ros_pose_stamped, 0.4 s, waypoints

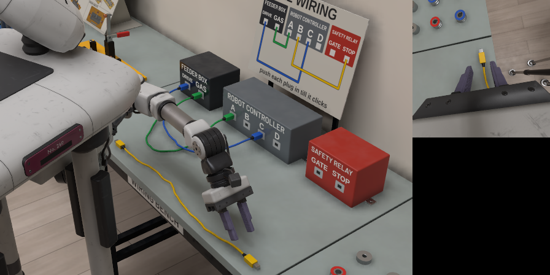R 409 -335 72, -20 -53 -82, -94 34 0, 40. Base. Camera -581 -849 1049, 72 44 -54, 53 -85 0
pose: {position: {x: 0.4093, y: -0.3354, z: 0.0720}, orientation: {x: 0.547, y: -0.783, z: 0.169, w: 0.244}}
gripper: {position: 0.0397}
base: {forward: 0.0000, left: 0.0000, turn_left: 0.000}

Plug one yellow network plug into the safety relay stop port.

pose: {position: {x: 0.3946, y: -0.3681, z: 0.0204}, orientation: {x: 0.533, y: -0.790, z: 0.168, w: 0.251}}
base: {forward: -0.0001, left: 0.0000, turn_left: 0.000}
